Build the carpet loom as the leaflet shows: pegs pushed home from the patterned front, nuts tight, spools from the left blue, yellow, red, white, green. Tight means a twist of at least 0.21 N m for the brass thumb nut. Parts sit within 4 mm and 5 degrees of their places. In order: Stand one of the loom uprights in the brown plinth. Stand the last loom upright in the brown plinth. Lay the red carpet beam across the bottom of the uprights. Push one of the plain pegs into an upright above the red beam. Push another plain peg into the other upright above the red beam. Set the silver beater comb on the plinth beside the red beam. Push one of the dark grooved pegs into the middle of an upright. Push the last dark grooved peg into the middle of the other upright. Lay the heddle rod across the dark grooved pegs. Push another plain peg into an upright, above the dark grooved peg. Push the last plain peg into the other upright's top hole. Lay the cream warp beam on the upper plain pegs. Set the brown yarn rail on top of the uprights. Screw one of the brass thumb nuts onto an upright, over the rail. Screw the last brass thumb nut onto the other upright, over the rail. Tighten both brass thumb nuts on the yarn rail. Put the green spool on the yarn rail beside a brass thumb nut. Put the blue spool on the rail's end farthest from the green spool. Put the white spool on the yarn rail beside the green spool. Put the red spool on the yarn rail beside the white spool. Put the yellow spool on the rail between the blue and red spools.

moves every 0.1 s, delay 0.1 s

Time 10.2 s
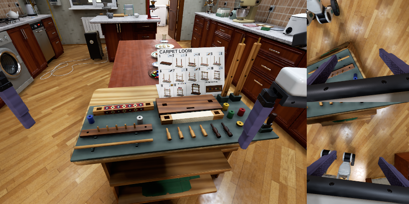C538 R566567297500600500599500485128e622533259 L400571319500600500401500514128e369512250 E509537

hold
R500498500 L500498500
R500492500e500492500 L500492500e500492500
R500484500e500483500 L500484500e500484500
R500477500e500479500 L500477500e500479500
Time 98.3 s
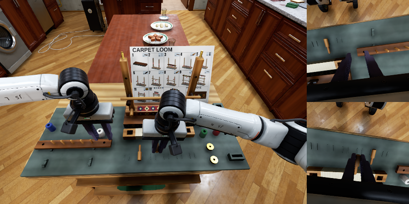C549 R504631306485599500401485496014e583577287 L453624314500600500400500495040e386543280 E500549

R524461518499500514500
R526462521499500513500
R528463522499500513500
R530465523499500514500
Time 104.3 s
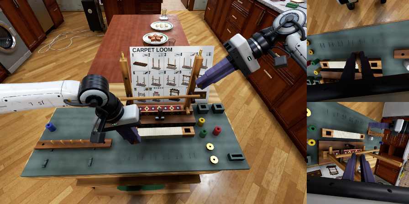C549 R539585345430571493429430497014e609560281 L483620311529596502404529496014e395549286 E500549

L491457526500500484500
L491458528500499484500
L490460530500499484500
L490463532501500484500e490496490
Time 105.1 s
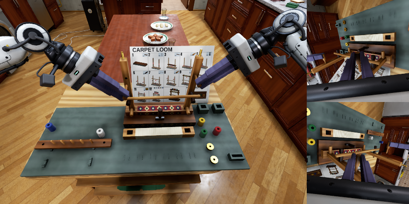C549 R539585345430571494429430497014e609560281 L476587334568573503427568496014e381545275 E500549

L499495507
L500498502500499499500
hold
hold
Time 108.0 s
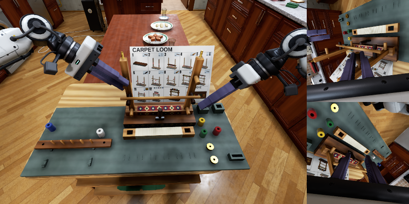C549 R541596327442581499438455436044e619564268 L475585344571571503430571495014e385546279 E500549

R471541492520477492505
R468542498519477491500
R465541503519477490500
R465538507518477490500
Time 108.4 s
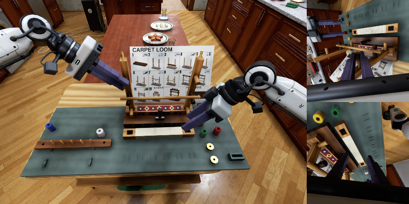C549 R528615323452587506463486408056e614571269 L475585344571571503429571495014e385546279 E500549

R468535508516479490500
R474528509514483491500
R480520508511487493500
R487514506507491495500
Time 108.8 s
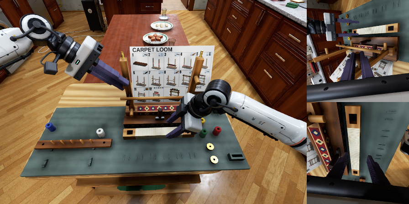C549 R514630326462591515494513401056e602578276 L475585344571571503429571495014e385546279 E500549

R491510504504494497500
R495505502
R499501500501500500500
hold
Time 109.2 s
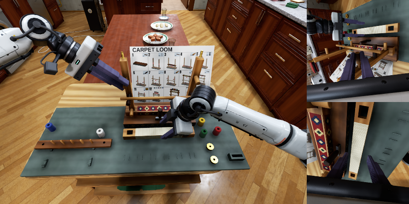C549 R509634328465592517505520402056e597579278 L475585344571571503429571495014e385546279 E500549

hold
R498508501 L500499507499500500500
R495515503 L500499514498500500500
R494517504 L500499514
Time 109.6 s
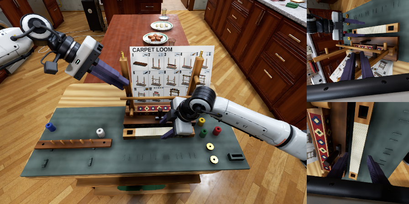C549 R509636328465592518505521402056e597580278 L475585345571571503430571495014e386546280 E500549

R495515503 L499500510
R495512501 L499500503
R496510501 L500500498501500500514
R497509502 L500500497
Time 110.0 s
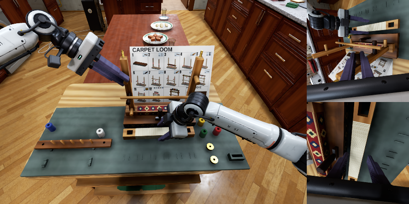C549 R507642330465592518505521402056e594582278 L475585349571571502430571494014e389546283 E500549

R497508501 L500500499
R498506496496500500500
R500504490492500499500
R501503486490500499500
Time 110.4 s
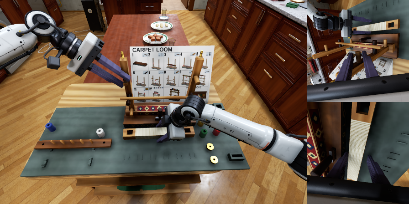C549 R506646329465592516505519402057e592583278 L475585348571571502430571495028e389546282 E500549

R501503484489500499500
R501503486490500500500
R500502489493499500471 L499499500
R501501493 L492493499
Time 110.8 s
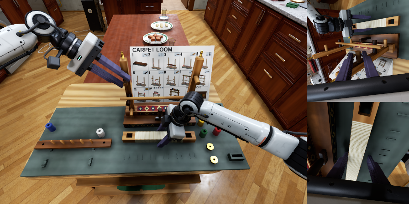C549 R506647324466594502505504400056e591583279 L475585348571571502430571495028e389546282 E500549

R500500497499500500500 L483488498498498501500
L473494493494492502500
L465506488489486503507
L455518485485481505500e476494474
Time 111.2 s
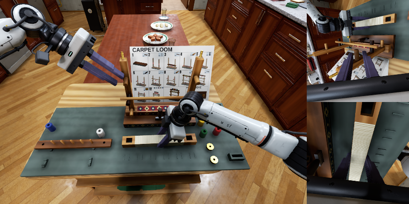C549 R506647322466594499505501400039e590583279 L468582347569572503429569488028e385544279 E500549

L449526483482477506515
L449532483481475506500
L450538484481475507508
L452541483482475507500
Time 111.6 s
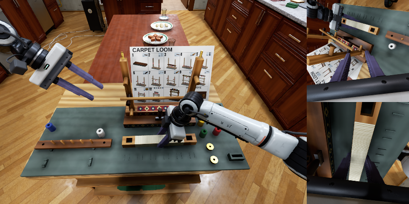C549 R506647322466594499505501400039e590583279 L446593339562578507435556448043e374543266 E500549

L454542482482474507509
L456543480482474508500
L458544478483474508500
L461542476485474508500
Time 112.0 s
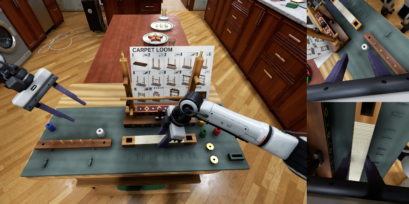C549 R506647322466594499505501400039e590583279 L426612331550586506459530414060e369544256 E500549

L465538476486475508500
L471530479488479507500
L477523483491484506500
L484517488494489505500
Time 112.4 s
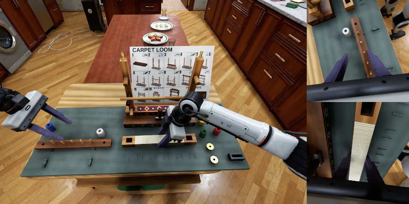C549 R506647322466594499505501400039e590583279 L410628321539592503492507401060e367544249 E500549

L490511492496493503500
L495506496498496501500
hold
hold
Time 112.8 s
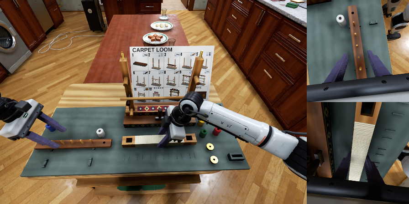C549 R506647322466594499505501400039e590583279 L405634317534594502505500400060e366545247 E500549

L500499500
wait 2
R500490498e501500499 L504512500
R501478494 L508523501
R503467486501500501500 L509526500
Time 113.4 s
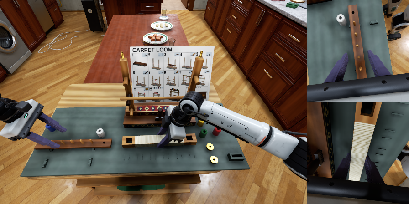C549 R506646321466594499505501400039e591583279 L406635317534594502505500400060e366545247 E500549

R506459479501501502500 L509525499e504506509
R506455477501501502500 L508520499500500501500
R505452481501500502500 L506513501500500501464
R504450489501499502500 L502507500
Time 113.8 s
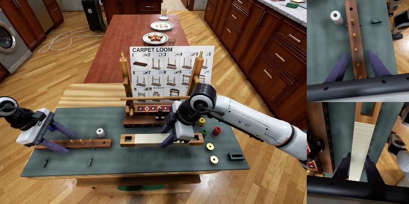C549 R508629314464593502504503400039e598579278 L410646317534594501505500400060e368548252 E500549

R504449497500500502500
R503449504
R501450511500500501500
R500450516
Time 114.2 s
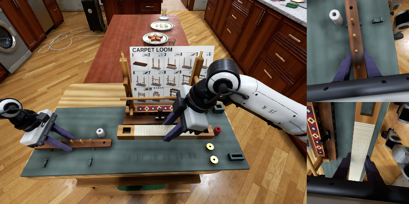C549 R510607311462592503503504400039e600571282 L410648317534594501505500400035e368549253 E500549

R501451520
R500453523
R498454525
R498456527e487465517
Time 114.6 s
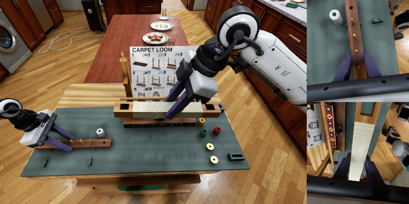C549 R510586320462592502504504400039e596560290 L410648317534594501505500400035e368549252 E500549

R498457528500500499500e490456515
R497459530e487457513
R495461532500501499500e480460512
R495464536499501499500e476458510
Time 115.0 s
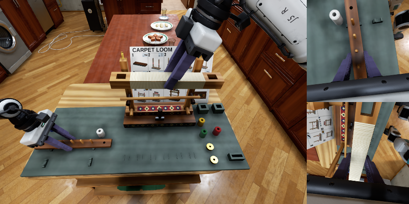C549 R509567332463593501504503400039e589543297 L410648317534594501505500400035e368549252 E500549

R495469539500500499500e472461508
R496480538500500499500e469473506
R498491535500501498500
R499499528
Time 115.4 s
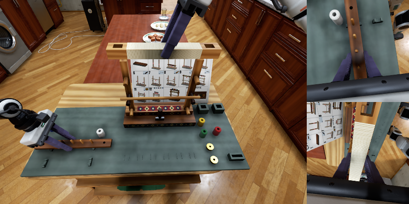C549 R507554348465593499505500400039e576527301 L410648317534594501505500400035e369549252 E500549

R500502518501500499500
R501502509
R500501503
hold
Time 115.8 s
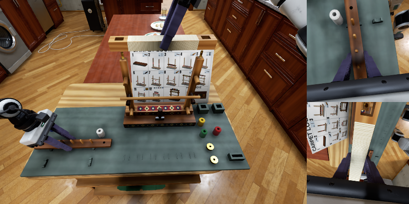C549 R507553357466594499505500400039e568523302 L410648317534594501505500400035e368549252 E500549

hold
R501506500500501500500 L504487501
R501513500 L509472502
R501517500 L517461502
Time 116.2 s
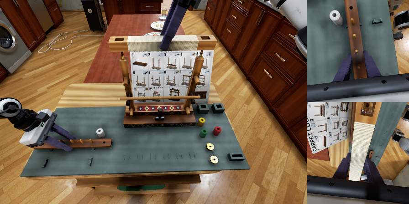C549 R506555357466594499504501400039e569523302 L411646317534594501505500400035e368548252 E500549

R500517500 L524455502
R500516499 L527453503499500499500
R501514498 L529453504
R500514498 L531454504
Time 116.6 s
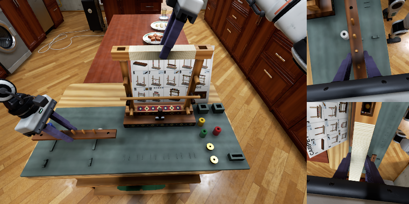C549 R506562357466594499504501400039e571528302 L420627318534594501505500400035e367544251 E500549

R499515499 L532454505500501499500e506488516
R500519500 L532455505
R501523501 L532456505
R501523500 L533458505
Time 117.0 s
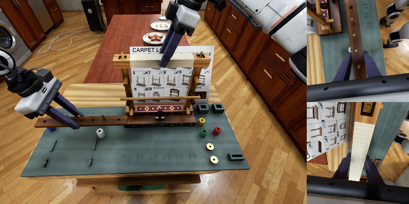C549 R506570357466594499504501400039e573533302 L434607321534594501504499400035e370539257 E500549

R501520499 L535459505
R500515499 L535460507
R500510500 L535460508
R500506500 L533463510
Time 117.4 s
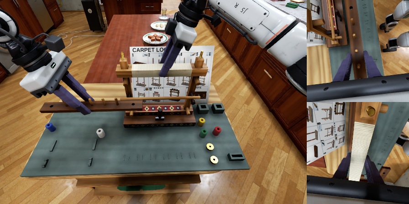C549 R507580357466594499504501400039e575538302 L449588323534594501504499400035e375535268 E500549

L530468510e522482524
L523477508
L515486506
L507493503500500499500
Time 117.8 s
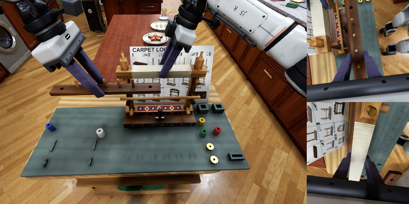C549 R507580357466594499504501400039e575539302 L462574327534594500504499400035e384528278 E500549

L502498501
hold
hold
R500503500500500500517
hold
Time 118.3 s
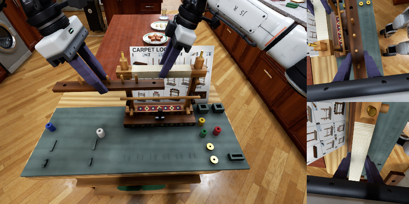C549 R507580357466594499504501400039e575539302 L464572328535594501504499400035e386527280 E500549

hold
hold
hold
R501499500
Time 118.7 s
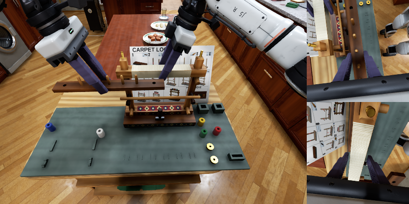C549 R506581357466594499504501400056e575539302 L464572328535594500504499400035e385527279 E500549

R503493500
R506482500
R510477498501498500500
R513479494504496501500
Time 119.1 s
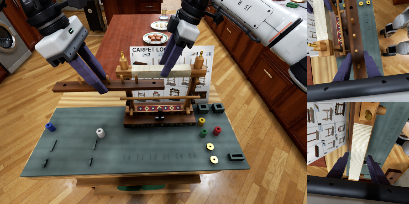C549 R508576357466594500504501400056e576537302 L464572328535594500504499400035e386527280 E500549

R518484487509492503500
R525490476513487503500
R530500466516483502503
R532513462518481500500
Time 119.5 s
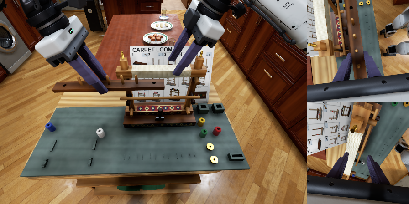C549 R518570349462592510519518403056e590538297 L464572328535594500504499400035e385527279 E500549

R532525462517481498497 L506495503
R530534465516481495500 L517487508499500500500
R528541468514481492492 L527480513
R526546472513481490500 L534475517499500501500
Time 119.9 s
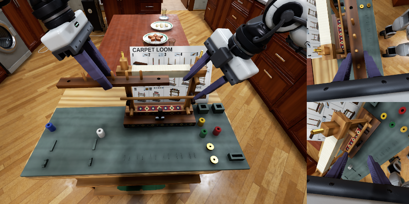C549 R531582333462589524546540421056e614547281 L469569330535594499504498400035e389526282 E500549

R525550475511482487500 L537472521499500500500
R526552478509483485500 L537471524500500500500
R527553480508483483500 L538474526
R526553480506483482500 L540480527502500500500
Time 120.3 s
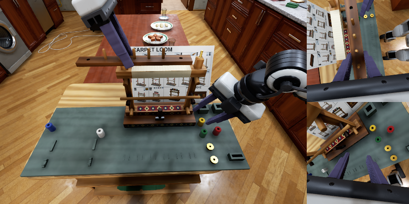C549 R543604323473592530573540444051e625552266 L485557340534594497504496400035e407519293 E500549

R525552481504483480503 L537490528
R525551483502484479500 L530501529503499500500
R521545486501487481500 L521507527503499500500
R517535490500490484495 L512508521503500500500
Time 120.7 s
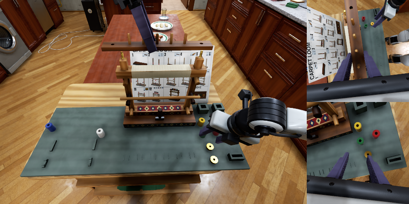C549 R554627315493595531593517468054e626557261 L500554352534594499504498400035e428514298 E500549

R513525493499492488500 L506506513
R510517495499495491500
R505510497499498495500
R502504499 L499500500
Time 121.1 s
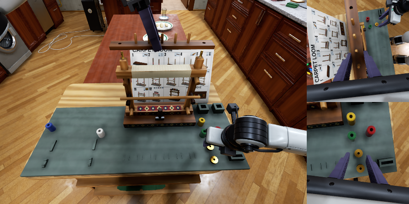C549 R559637312506595531598501478049e624561263 L502556357534594501504500400035e436515299 E500549

hold
R500500500500500500500
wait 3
R501508503 L501505501
R502516505 L502509501499499500500
